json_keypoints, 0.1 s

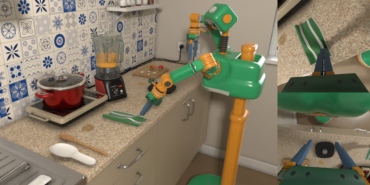R 228 23 248, 0 0 -100, 0 100 0, 80. L 304 492 36, 52 6 -85, -33 -91 -26, 1. Camera -300 1556 640, 47 -80 -37, -86 -51 1
{"right": {"points": [228.0, 23.5, 367.8, 227.7, -26.7, 247.9, 227.7, 73.3, 247.7]}, "left": {"points": [242.0, 484.5, 138.1, 300.7, 482.3, 32.9, 307.7, 501.8, 38.6]}}

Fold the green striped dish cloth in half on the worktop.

{"right": {"points": [227.7, 23.3, 367.9, 227.5, -27.0, 248.0, 227.5, 73.0, 247.8]}, "left": {"points": [236.6, 480.9, 136.7, 295.4, 479.1, 31.6, 302.0, 497.3, 36.9]}}
